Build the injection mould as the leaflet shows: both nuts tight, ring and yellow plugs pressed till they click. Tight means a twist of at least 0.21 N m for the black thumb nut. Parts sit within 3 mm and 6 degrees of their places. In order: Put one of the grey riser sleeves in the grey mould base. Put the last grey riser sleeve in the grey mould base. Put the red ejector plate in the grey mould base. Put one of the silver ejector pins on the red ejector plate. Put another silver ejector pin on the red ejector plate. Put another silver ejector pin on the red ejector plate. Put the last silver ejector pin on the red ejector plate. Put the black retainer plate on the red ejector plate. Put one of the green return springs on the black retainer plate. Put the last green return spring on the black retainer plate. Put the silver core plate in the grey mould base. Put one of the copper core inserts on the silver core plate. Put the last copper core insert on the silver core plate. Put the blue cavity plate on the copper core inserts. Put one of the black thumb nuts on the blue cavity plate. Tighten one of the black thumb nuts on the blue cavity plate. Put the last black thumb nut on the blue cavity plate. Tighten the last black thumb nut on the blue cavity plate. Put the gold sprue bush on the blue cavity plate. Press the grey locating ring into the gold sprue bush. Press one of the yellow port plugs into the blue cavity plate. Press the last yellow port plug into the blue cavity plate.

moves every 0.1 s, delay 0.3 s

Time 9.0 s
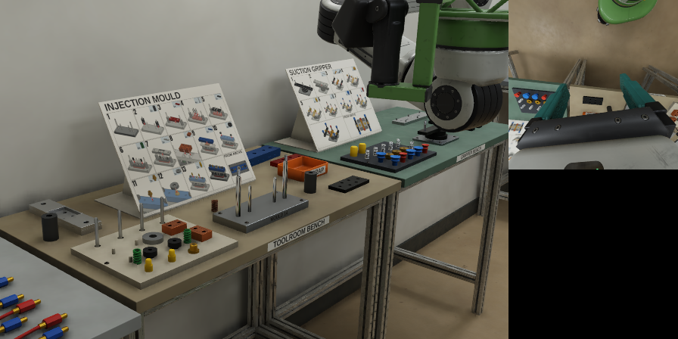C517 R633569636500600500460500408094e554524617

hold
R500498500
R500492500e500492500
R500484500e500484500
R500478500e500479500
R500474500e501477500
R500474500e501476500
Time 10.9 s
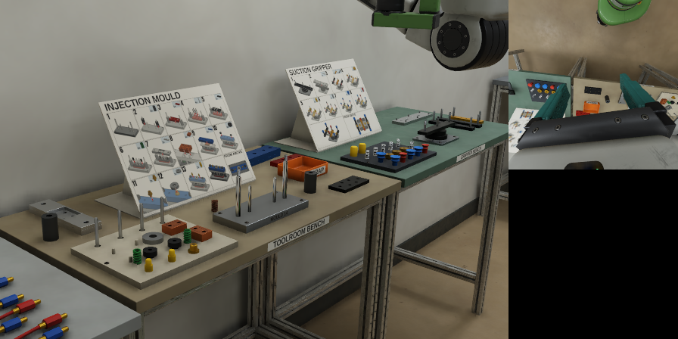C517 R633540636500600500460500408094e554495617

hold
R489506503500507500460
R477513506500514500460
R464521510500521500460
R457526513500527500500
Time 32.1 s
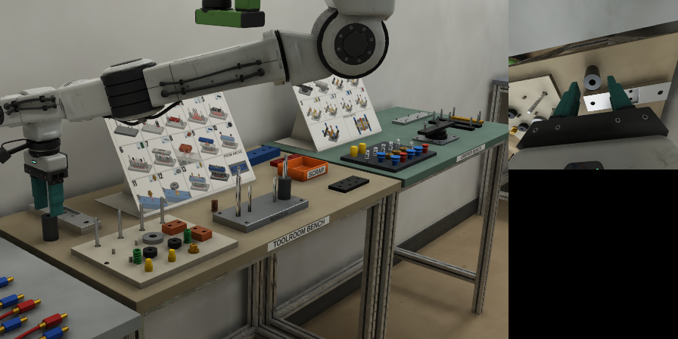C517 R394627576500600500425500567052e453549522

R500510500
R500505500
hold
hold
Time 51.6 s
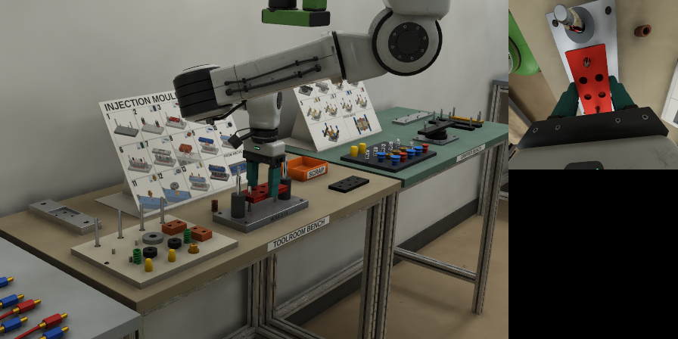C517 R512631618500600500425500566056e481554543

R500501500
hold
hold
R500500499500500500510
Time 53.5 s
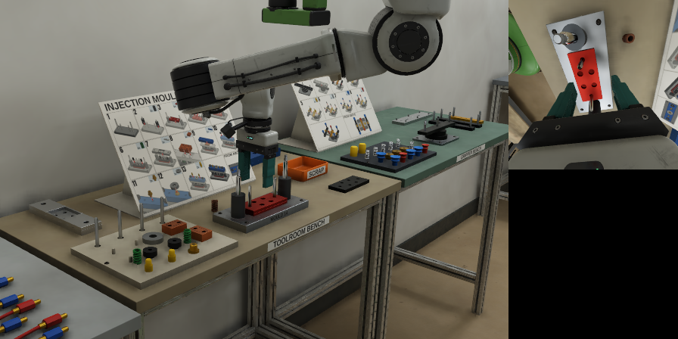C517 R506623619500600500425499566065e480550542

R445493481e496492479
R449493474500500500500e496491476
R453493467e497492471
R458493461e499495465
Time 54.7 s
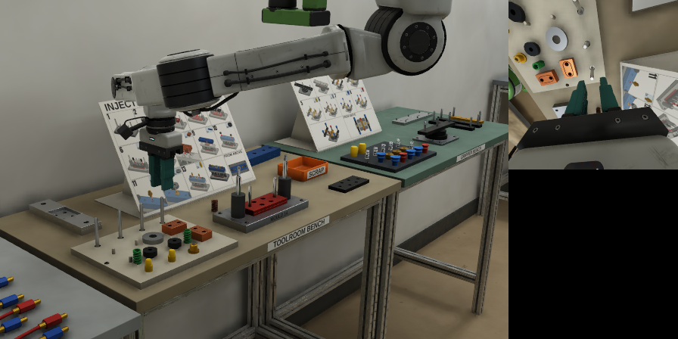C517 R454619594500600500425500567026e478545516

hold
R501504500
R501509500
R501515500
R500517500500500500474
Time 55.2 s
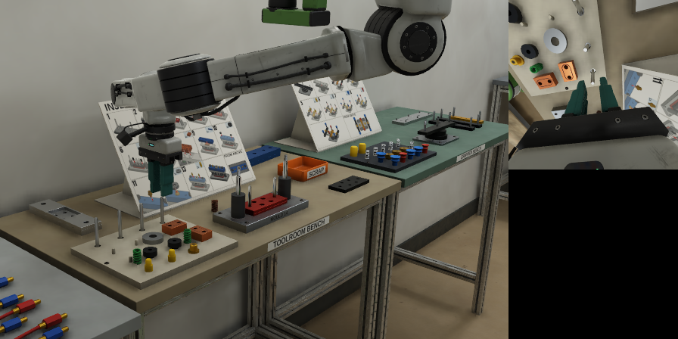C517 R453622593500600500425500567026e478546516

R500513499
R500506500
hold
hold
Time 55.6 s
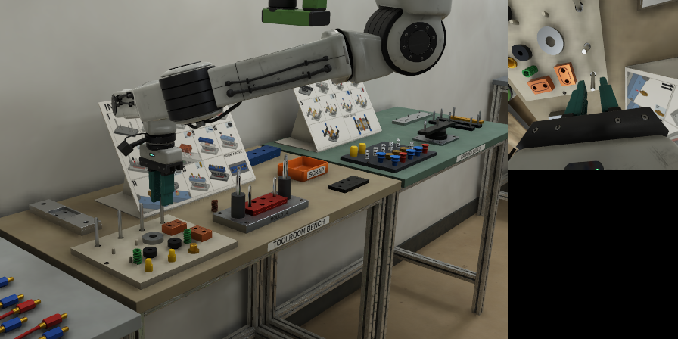C517 R454628593500600500425500567026e479549517

hold
hold
hold
hold
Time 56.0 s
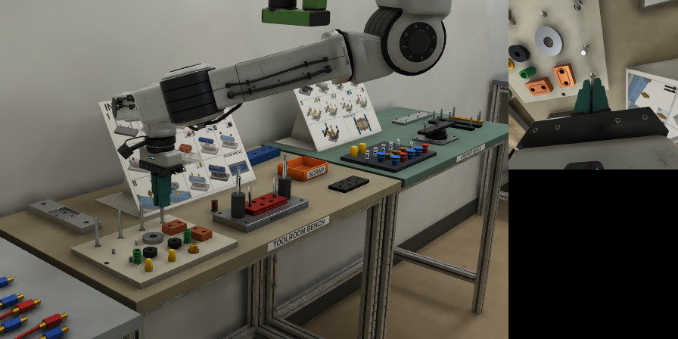C517 R454629593500600500425500567007e479550517

R500489500
R501478500e497486497
R507472503e496482497
R515473507
R531481516
R545489524
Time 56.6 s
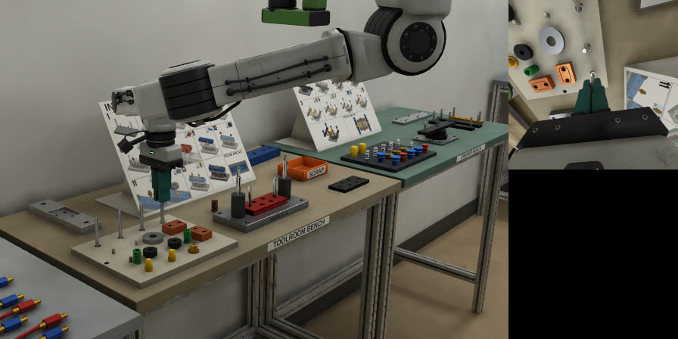C517 R454624593500600500425500566006e478547516

R553493528e498497520
R554493528e498496524
R555493528
R556494529
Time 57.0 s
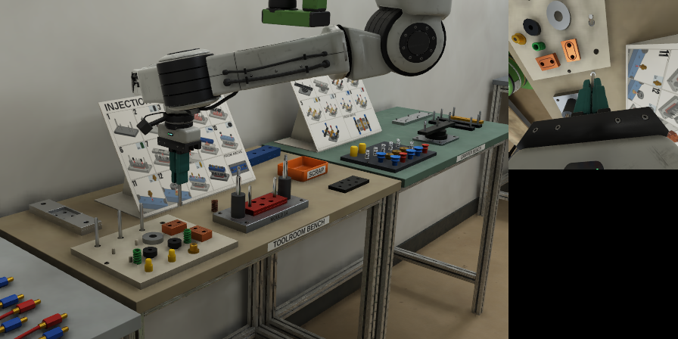C517 R466616600500600500425500567006e477544519

R555494529
R553495527e504501537
R546498523e505500535
R537502519
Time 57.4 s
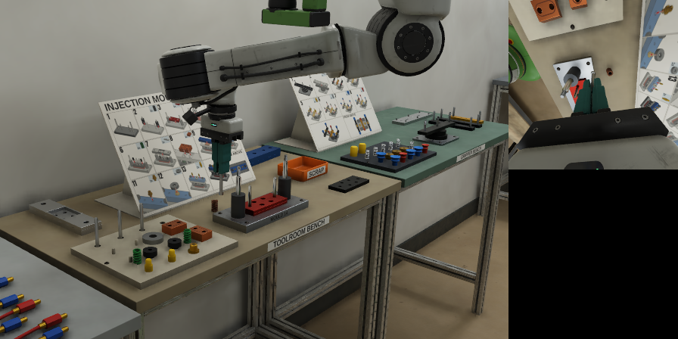C517 R490613612500600500425500566006e477544531

R522511512
R510517505
R503513501
hold
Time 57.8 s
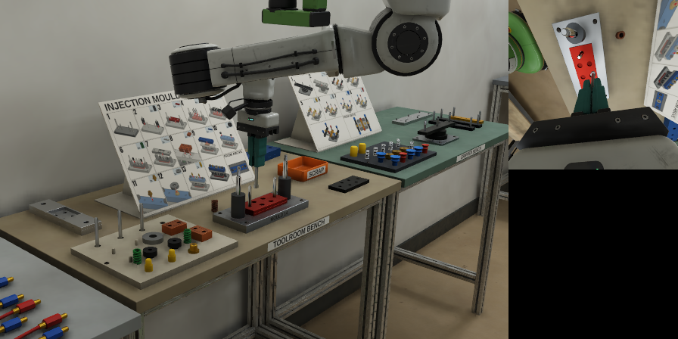C517 R510613622500600500425500566006e479545546

R500500500
hold
R500501500
R500505500
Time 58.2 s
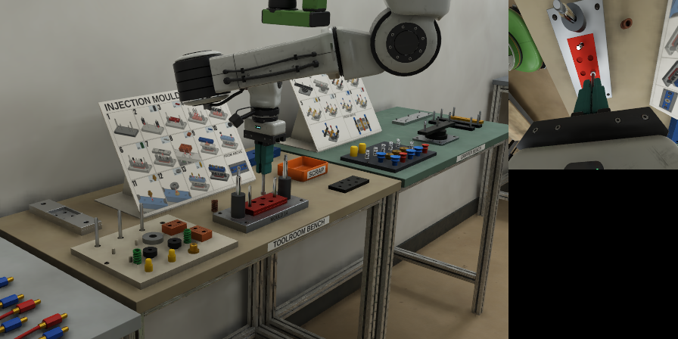C517 R513618623500600500425500567006e481548548

R501510500
R501511500
R500508500
R500504500
hold
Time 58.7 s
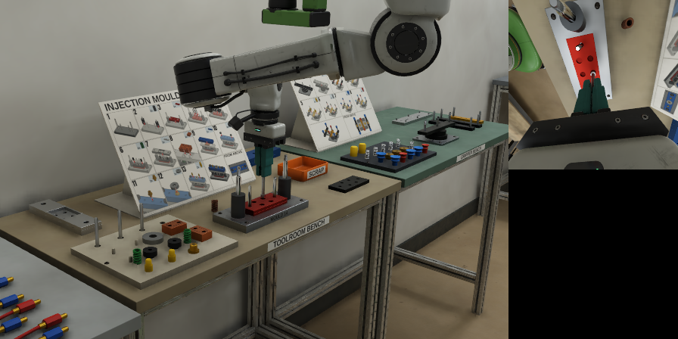C517 R513620623500600500425500566006e481549548

hold
R500500500500500500511
hold
hold
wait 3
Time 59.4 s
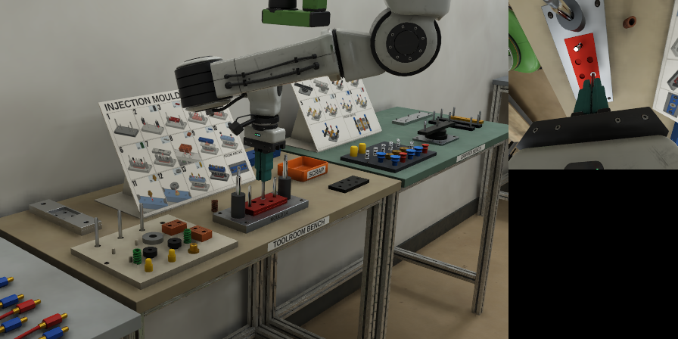C517 R513622623500600500425500566006e481551548

hold
hold
R501495499
R501486499
R499476499e496484499
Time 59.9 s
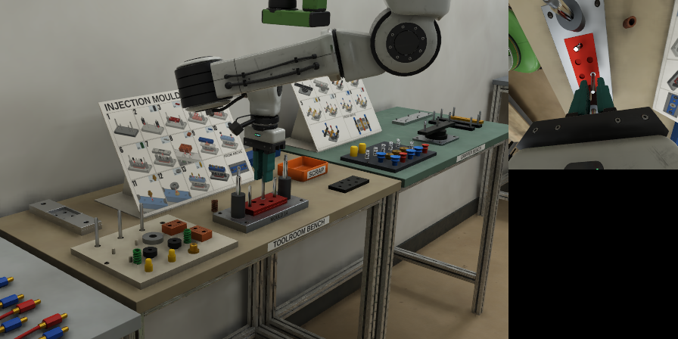C517 R513623623500600500425500566017e481551548

R496470499
R488474493500500500509
R477486485
R465495478
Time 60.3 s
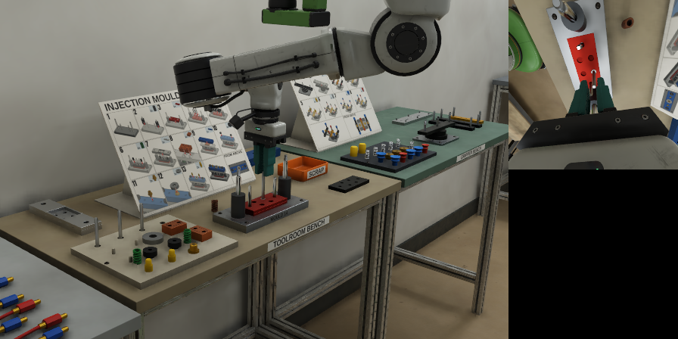C517 R513617623500600500425500567017e480547548

R456501474e494495463
R452504471e496496462
R451504470e498497463
R451504470e500499465
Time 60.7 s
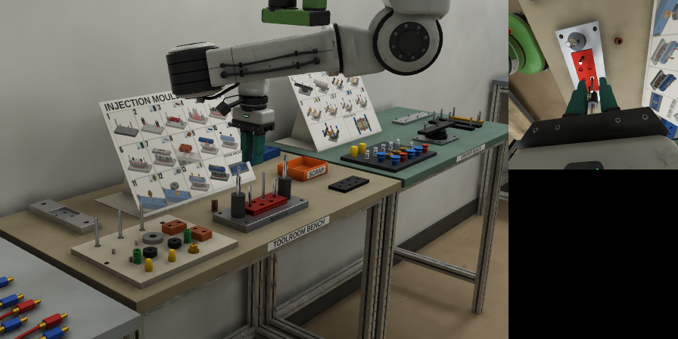C517 R503610618500600500425500567027e478543539

R451504470e501498469
R452504470e502499471
R452504470e502498476
R451504470
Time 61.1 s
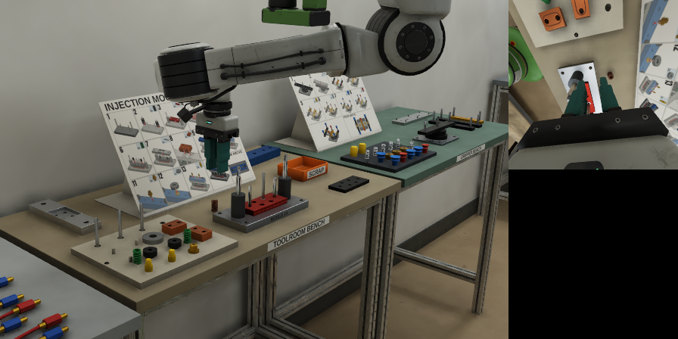C517 R482612605500600500425500567026e477542523

R451503470
R456505473
R464508478
R475513485e501504498
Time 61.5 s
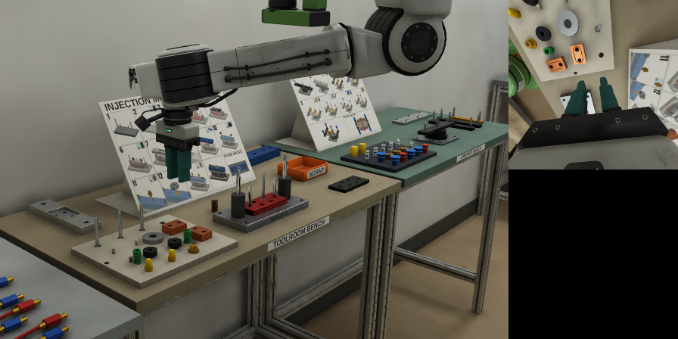C517 R461614592500600500425500567026e478541512

R487517492
R496515497
R499508500
hold
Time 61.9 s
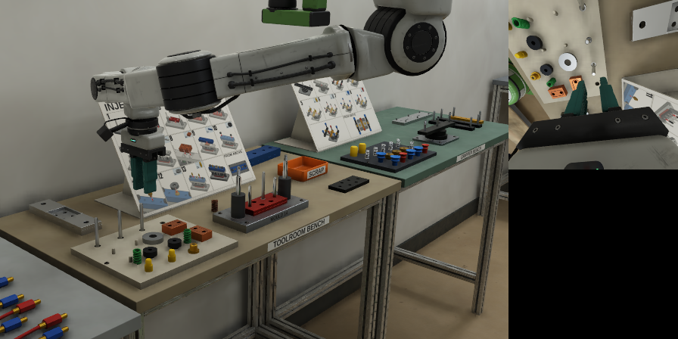C517 R445617583501600500425500567026e479543509

hold
hold
R501504500
R501509500
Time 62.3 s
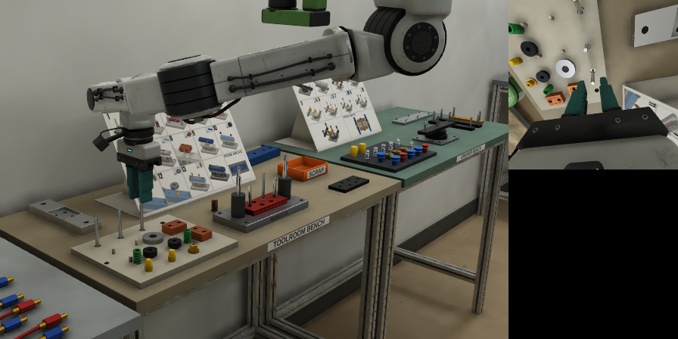C517 R444622582500600500425500567026e479545509

R501515500
R500517500500500500474
R500513500
R500506500
hold
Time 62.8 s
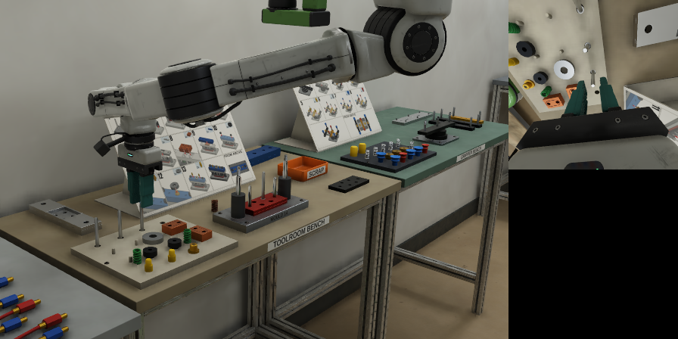C517 R444625582500600500425500567026e479548510

hold
hold
hold
hold
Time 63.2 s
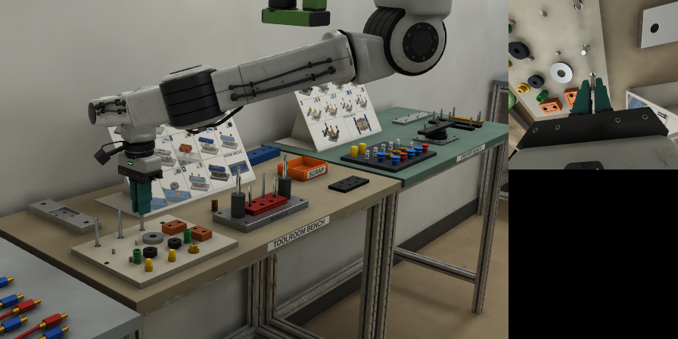C517 R444629582500600500425500567008e480550511

hold
R500490500
R501480500e497486497
R504473503
R509473509
R521481519
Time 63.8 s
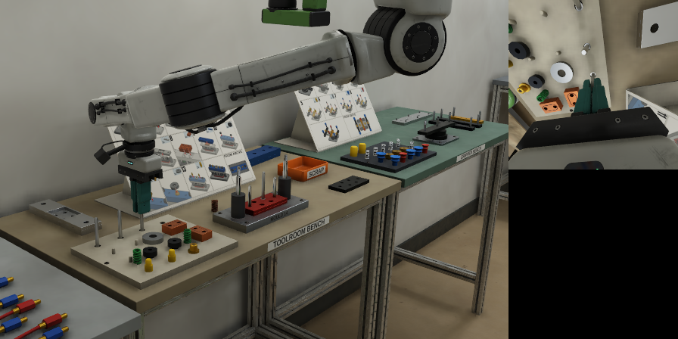C517 R444628582500600500425500567006e480549510

R533489528
R542494533e497497517
R546495534e497498521
R548495532e497498524
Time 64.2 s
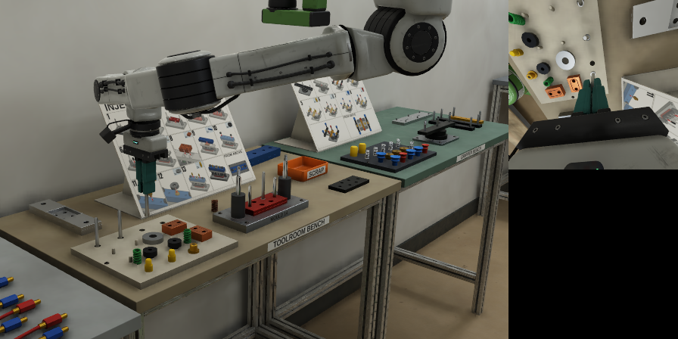C517 R448617586500600500425500567006e478543511

R549496530
R551495528
R552495526
R553495523e501501528
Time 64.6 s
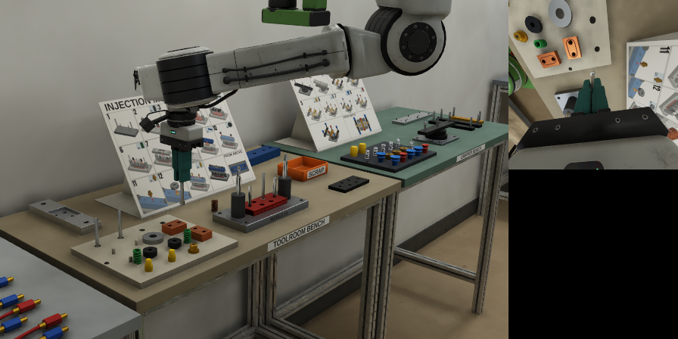C517 R468615600500600500425500567006e477543519

R554496521e501498528
R555496518500500500500
R553496515
R545499511
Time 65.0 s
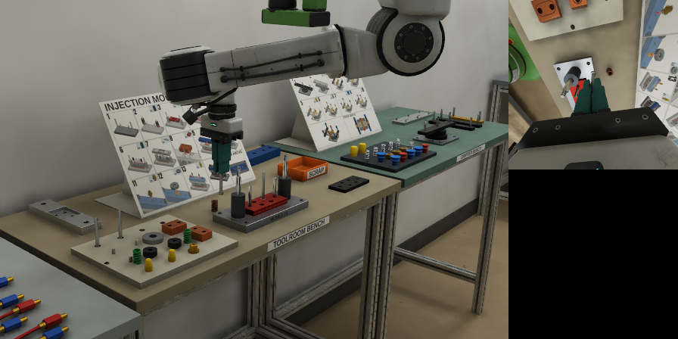C517 R490613611500600500425500566006e477544530

R534505508
R520513504
R509517501
R503512500
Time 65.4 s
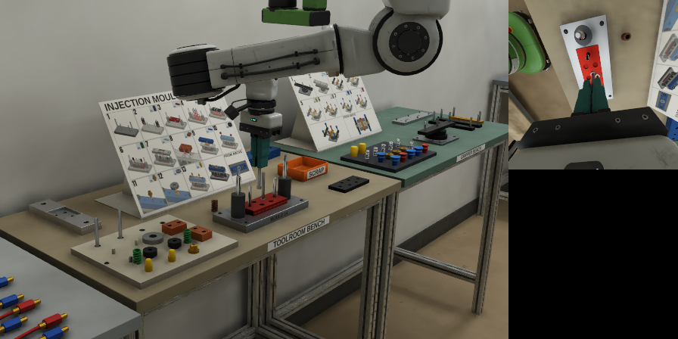C517 R512612618500600500425500566006e479545543

hold
hold
hold
R500505501
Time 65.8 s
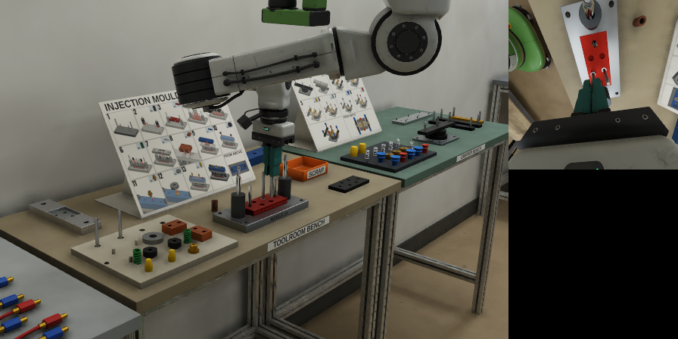C517 R518618619500600500425500566006e480549546

R500510501
R500511501
R500508500e500501500
R500505500
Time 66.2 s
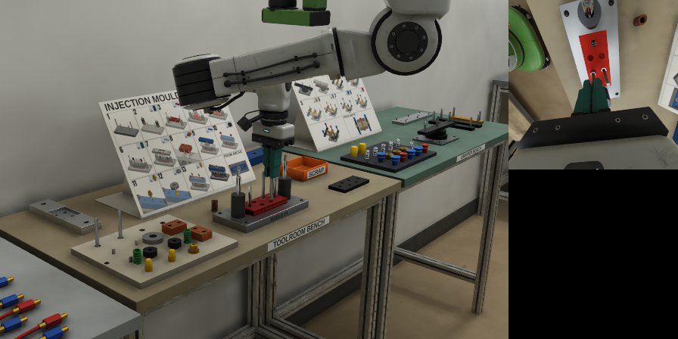C517 R518620619500600500425500566006e481549546

R500501500
hold
hold
R500500500500500500511
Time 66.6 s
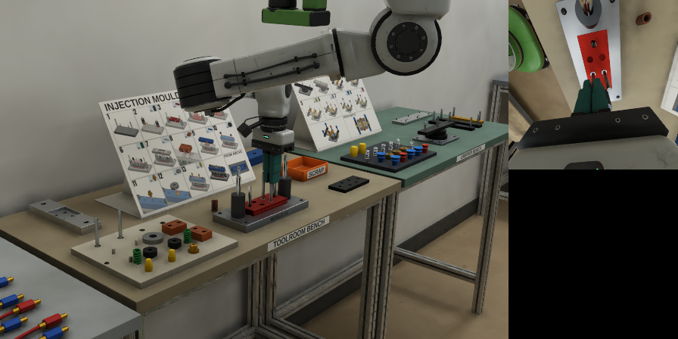C517 R518622619500600500425500567006e481551546

hold
hold
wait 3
R500494500
R500484500
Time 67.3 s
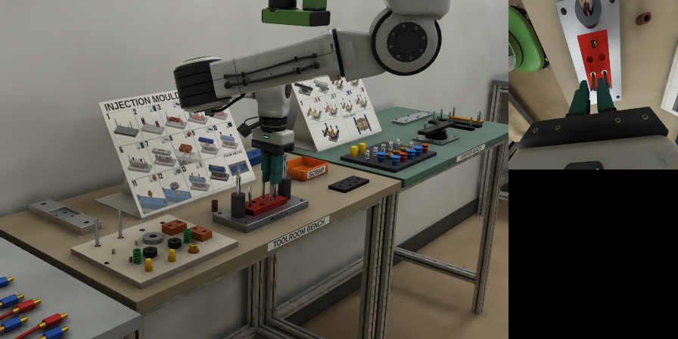C517 R517623619500600500425500567017e481551546

R499475500
R495469499
R484474498500500500509
R468486496
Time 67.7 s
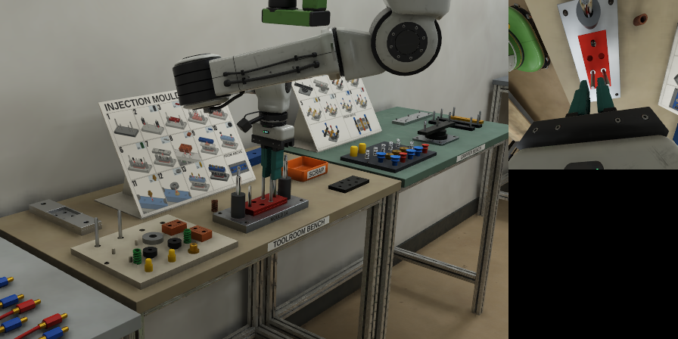C517 R517618619500600500425500566017e481549546

R454497494e495492479
R445502490e495493475
R442503486e496495473
R442503482
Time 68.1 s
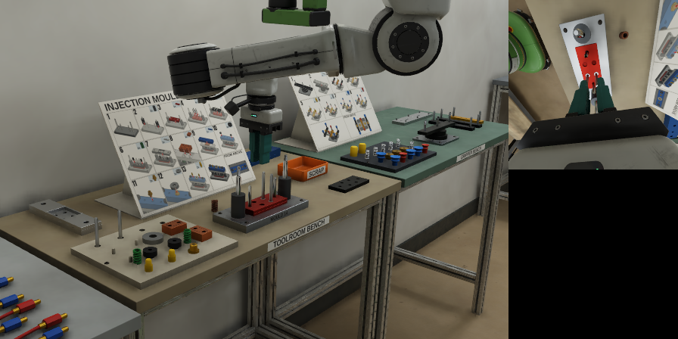C517 R507610618500600500425500566018e479544542

R443503479
R444504475
R447504471e500498475
R449503467e500495476
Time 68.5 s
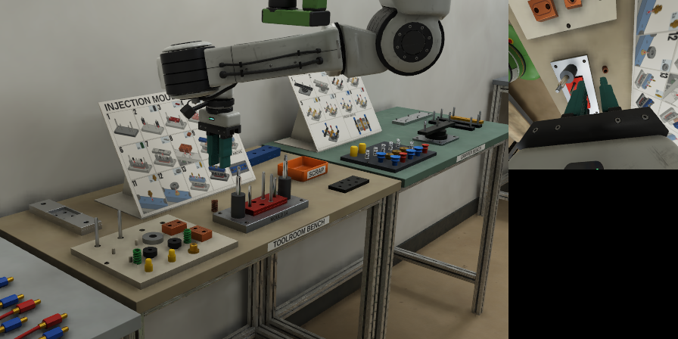C517 R483611612500600500425500567026e477542532

R451503464
R454503461
R457503458
R459503456e504499475
